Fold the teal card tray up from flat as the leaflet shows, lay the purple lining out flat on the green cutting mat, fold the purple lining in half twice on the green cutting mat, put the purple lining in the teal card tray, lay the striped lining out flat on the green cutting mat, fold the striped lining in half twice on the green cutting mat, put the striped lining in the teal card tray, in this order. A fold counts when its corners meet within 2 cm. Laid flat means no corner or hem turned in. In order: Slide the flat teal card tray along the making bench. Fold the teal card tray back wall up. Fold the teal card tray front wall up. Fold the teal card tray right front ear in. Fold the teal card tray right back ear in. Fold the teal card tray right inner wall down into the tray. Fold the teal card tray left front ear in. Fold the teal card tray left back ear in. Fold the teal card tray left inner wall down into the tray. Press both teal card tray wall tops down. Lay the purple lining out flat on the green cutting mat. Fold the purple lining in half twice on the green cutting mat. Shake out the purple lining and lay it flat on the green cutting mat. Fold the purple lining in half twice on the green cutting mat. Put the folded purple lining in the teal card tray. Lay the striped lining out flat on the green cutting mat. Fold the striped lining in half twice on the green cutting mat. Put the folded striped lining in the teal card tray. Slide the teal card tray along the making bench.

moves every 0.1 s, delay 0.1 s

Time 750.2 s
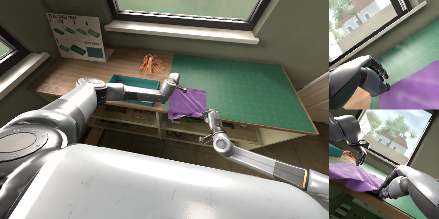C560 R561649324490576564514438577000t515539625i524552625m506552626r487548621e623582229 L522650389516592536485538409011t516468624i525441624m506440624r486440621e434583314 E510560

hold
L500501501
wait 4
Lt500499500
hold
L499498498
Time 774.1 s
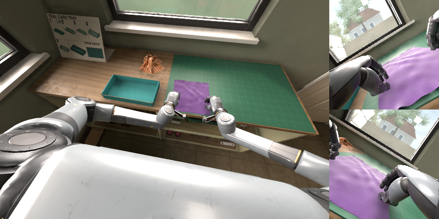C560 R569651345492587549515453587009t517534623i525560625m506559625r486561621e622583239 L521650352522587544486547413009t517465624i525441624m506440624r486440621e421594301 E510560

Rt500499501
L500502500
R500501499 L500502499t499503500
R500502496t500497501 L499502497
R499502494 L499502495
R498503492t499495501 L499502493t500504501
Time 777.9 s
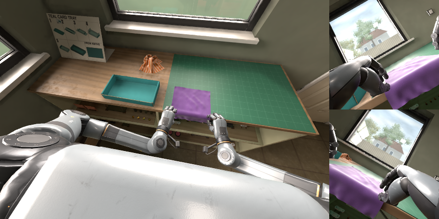C560 R566648314492569572512429570010t517533624i525560625m506559625r486560621e624579221 L514647323530570565488570430010t516467624i525441624m506440624r486440621e413600290 E510560

R500513488509498500500t500501500 L497513488509502496500
R500513490509498500500 L497513489509502497500
R500512493510499500500 L497512492509502497500
R500512495510500499500 L497512495509501498500
R500512497509500498500 L498512498509500498500
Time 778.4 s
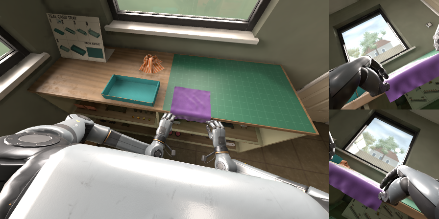C560 R565654309490555583511418556009t517534624i525560625m506559625r486560621e620586220 L512653318536556575490582444009t516466623i525441624m506440624r486440621e416604287 E510560

R500512499509500498500 L499512500509500498500
R501512500509500498500 L499512500509500499500
R500511500509500498500 L499512500509500499500
R500510501509500499500 L500512501509500499500
R501510502507500499500 L500510502507500499500
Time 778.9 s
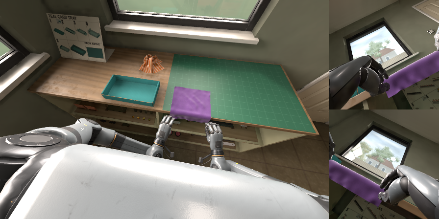C560 R566660309492540591507409541009t517534624i525560625m506559625r486560621e614595222 L512659318538540583493591459009t516466623i525441624m506440624r486440621e422609284 E510560

R502509503504500499500 L500509503505500499500
R502508504 L500508505
R501506504 L500505505
R500503502500500500500 L500502502
hold
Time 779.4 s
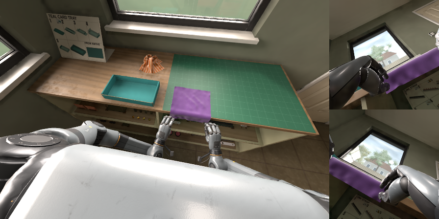C560 R566664311492535593507407536009t517534624i525560625m506559625r486560621e610601224 L512663320538535586494593465009t516466623i525441624m506440624r486440621e427611283 E510560

hold
hold
Lt501495500i500498500m500498500r500498500
Li500497501r500496501
Lt501494499i500495501m500495502r500495501
Lt502493498i500495501m500495501r500495501
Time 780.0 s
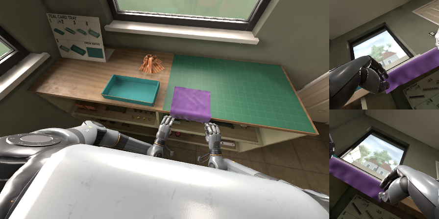C560 R566664311492535593507407536009t517534624i525560625m506559625r486560621e610601224 L512663320538535586494593465007t517462623i525438625m506438624r486437621e427611283 E510560

Li500495501m500495502r500495501
Li500495501m500495501r500495501
Li500495501m500495502r500495501
Li500495501m500495501r500495501
Li500495500m500495501r500495501
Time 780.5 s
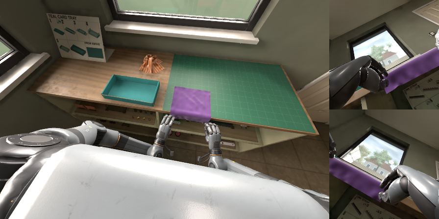C560 R566664311492535593507407536009t517534624i525560625m506559625r486560621e610601224 L512663320538535586494593465009t519456621i526431626m506430627r485429623e427611283 E510560

Li500495500m500495501r500495501
Li500495500m500495501r500495501
Li500495500m500495501r500495501
Rt501507499i500502500m500502500r500502500 Li500495500m500495501r500495500
Li500495500m500495501r500495500
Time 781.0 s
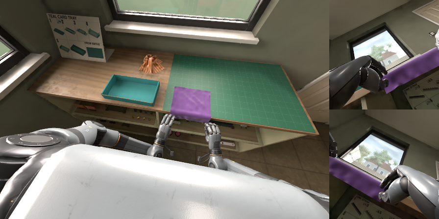C560 R566664311492535593507407536009t517534624i525560625m506559625r486561621e610601224 L512663320538535586494593465017t519456621i526423627m506422628r485422625e427611283 E510560

Rt501507499i500505501m500504501r500505501 Li500495500m500495500r500495500
Rt501506499i500505501m500505502r500505501 Li500495500m500495500r500495500
Rt501504499i500505501m500505502r500505501 Lt500499500i500495500m500495500r500495500
Ri500505501m500505502r500505501 Li501495500m500495500r500495500
Ri500505501m500505502r500505501 Li501495500m500495500r500495500
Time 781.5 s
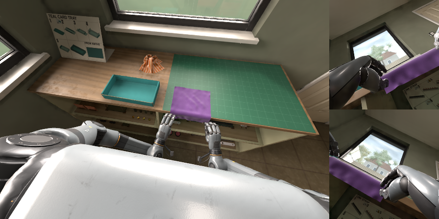C560 R566664311492535593507407536005t518544622i525566626m506566626r486567622e610601224 L512663320538535586494593465024t519456621i527415627m506415629r484414625e427611283 E510560

Ri500505501m500505502r500505501 Li501495500m500495500r500495500
Ri500505501m500505501r500505501 Li501495499m500495500r500495500
Ri500505500m500505501r500505501 Li501495499m500495500r500495499
Ri500505500m500505501r500505501 Li501495499m500495500r500495499
Ri500505500m500505501r500505501 Li501495499m500495500r500495499
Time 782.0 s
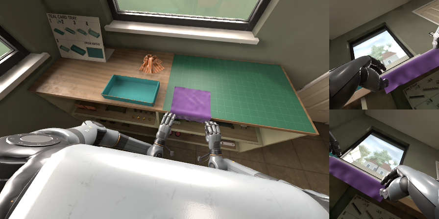C560 R566664311492535593507407536013t519544622i526574627m506573629r485575624e610601224 L512663320538535586494593465031t519455621i528408626m506407629r483406624e427611283 E510560

Ri500505500m500505501r500505500 Li501495499m500494500r500495499
Ri501507500m500507501r499507500 Li501493499m500493500r499493499
R500501500i501507500m500507501r499507500 L500502500i501493498m500493499r499493499
R500503500i501507500m500507501r499507500 L500504500i501493498m500493499r499493498
R500506500i501507499m500507500r499507500 L501505500i501493498m500493499r499493498
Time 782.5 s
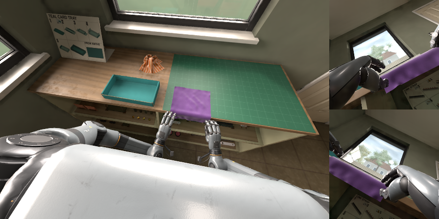C560 R566664311492535593507407536022t519544622i527584627m506583631r484584625e610601225 L512663320538535586494593465041t519455621i529398624m506397629r482397623e427611283 E510560

R500508500i501507499m500507500r499507500 L500507500i501493498m500493499r499493498
R501509500i501507499m500507500r499507499 L499509500t500499499i501494497m500493498r499493498
R500510499i501507499m500507500r499507499 L500510499i500496498m500493498r499493497
R500511499i501507499m500507500r499507499 L500510499i501495498m500493498r499493497
R501511499i501507499m500507500r499507499 L500510499t500499500i501494497m500493498r499494497
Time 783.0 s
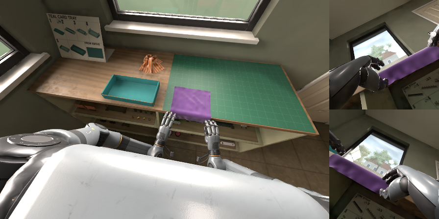C560 R567670311492535593507407535034t519544622i528595626m506595631r483596624e607604226 L512668320538535586494593465051t519454620i530387620m506385626r481385618e430614281 E510560

R500510499i501507498m500507499r499507499 L500509500i501494497m500493497r499494497
R500508499t500501499i501507498m500507499r499507498 L500508500m500493497r499494497
R500506500i501507498m500507499r499507498 L499507500t500501500i501494497m500493497r499494497
R500505500i501507498m500507499r499507498 L500505499i501495497m500493497r499494496
Rt500501500i501506498m500507499r499507498 Lt500502501m500493497r499494496
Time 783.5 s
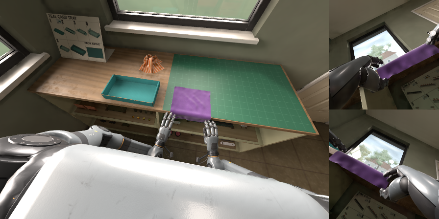C560 R567674310492535593507407535044t519545621i529607623m506606630r482607621e604606227 L512673320538535586494593465061t519454621i531378616m506374622r480375614e432615279 E510560

Ri501505498m500507498r499507498 Li500498498m500493496r499494496
Ri500505498m500507498r499507497 Li500497498m500494496r499494496
Ri500504498m500507498r499507497 Li501495497m500494496r499494496
Ri500504498m500507497r499506497 Li501495496m500494496r499494496
Rm500507497r499506497 Lm500494496r499495496
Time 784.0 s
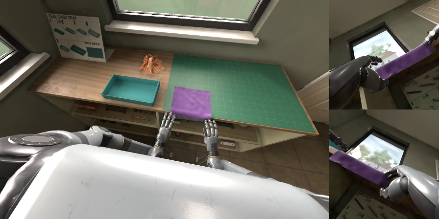C560 R567674310492535593507407536052t519546621i530613620m506616627r481617618e604607227 L512673320538535586494593465070t519456622i531373612m506365617r479367608e432615279 E510560

Ri500504498m500507497r499506497 Lt500499499i500498498m500494495
Ri500504498m500507497r499506496 Lt500500499i500497498m500494495r500498498
Ri500504498m500507497r499506496 Lt500501500i500497498m500494495r500498498
Rt500499500i500503498m500507496r499506496 Lm500497497r500498498
Rt500498500i500502498m500507496r499506496 Li500498498m500498498
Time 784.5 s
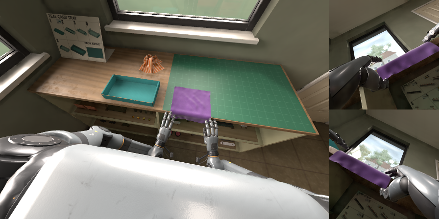C560 R567674310492535593507407536060t519546621i530619617m506627622r480626612e604607227 L512673320538535586494593465076t519456621i532372611m506356609r479362604e432615279 E510560

Ri500502498m500506496r499506496 Lt500501500i500498498r500499499
Rt500499501i501505497m500506496r499506496 Lm500499500
Ri501506497m500506496r499506495 Li500497498
Ri501506496m500506495 Li500497498
Rm500506496 Lm500499499
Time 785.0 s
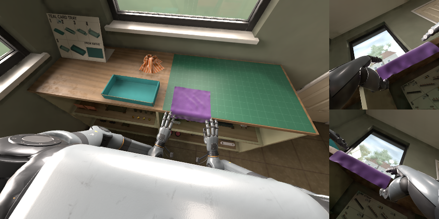C560 R567674310492535593507407536071t519544622i531627612m506637615r479636605e604606227 L512673320538535586494593465078t519457621i532371611m506354608r479361603e432615279 E510560

Ri500502498m500506495r500503497 Li500498498m500499499
Rt500498500i500503498m500506495r500502498 Li500498498
Rt499496501i500503498m500505496
Rt499495501m500504497 Li500497498
Rt499495501i500502498
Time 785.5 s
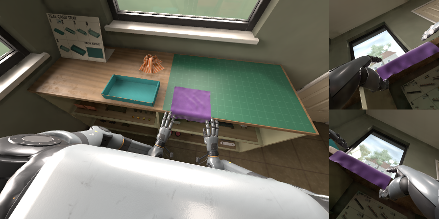C560 R567674310492535593507407536079t518541623i531627612m506646608r479639603e604606227 L512673320538535586494593465078t519457621i532371611m506354608r479361603e432615279 E510560

Rt499496501i500502498m500500499
Rm500500499 Li500498498
Ri500503498m500500499 Li500498498
R500500502501501499500t500498500i500503498m500501500 L500500502i500498498
R500500503502502499500 L501500503502499500500i500497497
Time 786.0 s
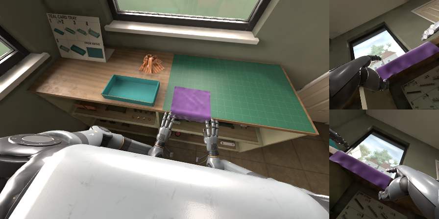C560 R567674311493535594506407535084t517537624i531628611m506647607r479639603e604607227 L512673320538535586494593465080t519457621i532367607m506354608r479361603e432615279 E510560

R499499504502503499500t500499500i500502498m500500501 L501500504503498500500i500497497
R499499505503504498500t500502500i500502498m500499500 L501500504504498500500i500497497
R500500505503505498500m500500499 L501500505504498500500i500497497
R499499506504505498500t501503499i500503498m500500499 L501501505504498500500
R499499506504505498500i500503498m500500501 L500501506504498500500
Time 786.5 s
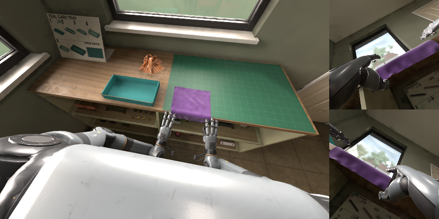C560 R567674313500530595506405530083t517538624i531627612m506647607r479639603e601609228 L512673322535529589495595470082t519457621i533363603m506354608r479361603e436616278 E510560

R499499506503505498500t500502500m500500501 L501500506504499499500
R499500505502504498500t500503499i500502498 L501500505504499500500
R499500505503504498500i500502498m500500499 L501500505504498500500
R500499505503504498500t500501500m500501499 L500501505503498500500
R500499506502503499500t501501500i500503498m500500499 L501500505503499500500
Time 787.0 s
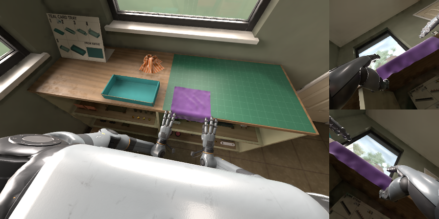C560 R567673316509524597505403524079t518542622i532629611m506647608r479639603e596613229 L512673325533522592496597478083t519457621i533362602m506354608r479361603e441617277 E510560

R500500506502502499500t501501499m500499500 L501500506503500500500
R500500506503502499500t500501500m500499501 L501500506502500499500
R500499505503502499500i500502498 L501500505502500499500
R500499505502502499500t500501499i500502498 L501500505502500500500
R501500505502501499500t500499500i500502498 L501500505502500500500
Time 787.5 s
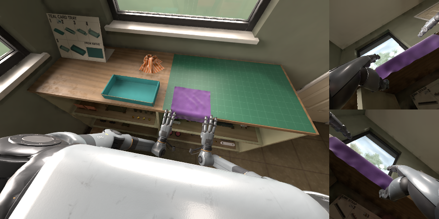C560 R567673319513519597504402519080t518543622i532632608m506647608r479639603e592615232 L513673329533517593497598483083t519457621i533362602m506354608r479361603e446618276 E510560

R501500506502500500500t500499500i500503498 L501500505502500500500
R501500506502500500500t500501500i500503497 L501500505502500500500
R501499506503500499500t500501500 L500500505
R501500505i500502498 L500500504501500499500
R500500505502500500500i500502498 L500500504502499499500
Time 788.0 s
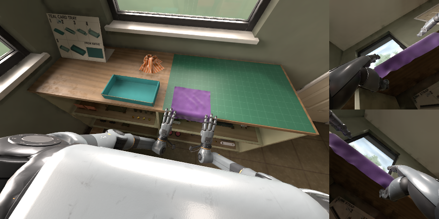C560 R568672322514514598502401514080t518543622i532633607m506647608r479639603e589616235 L513673331533515593497599485083t519457621i533362602m506354608r479361603e448618276 E510560

R500500505t500499500 L501500504
R501500506501500500500i500502498 L501500504501500500500
L501500503
hold
R500498499 L500499500
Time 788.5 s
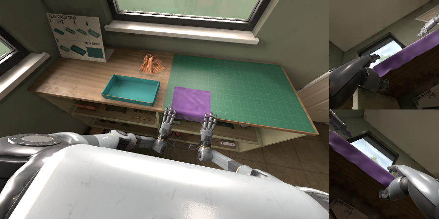C560 R568672325513513598503401512081t518542622i532634606m506647608r479639603e587617238 L514673333533512594498599488083t519457621i533362602m506354608r479361603e451618275 E510560

R500496498 L499497498
R499496497 L499496497
R499496496i500502498 L499496497
R500496496 L500496497
R499495496 L499496496
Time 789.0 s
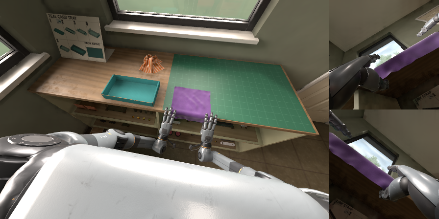C560 R568670323514513598503401513082t518542622i532634606m506647608r479639603e590615236 L514671332532512594498599488083t519457621i533362602m506354608r479361603e448618277 E510560

R499495496 L499496496
R500496496i500502498 L499496496499500500500
R499496496499500500500 L499496496
R499496496 L499496497
R500496496499499500500i500502498 L500496497499500500500
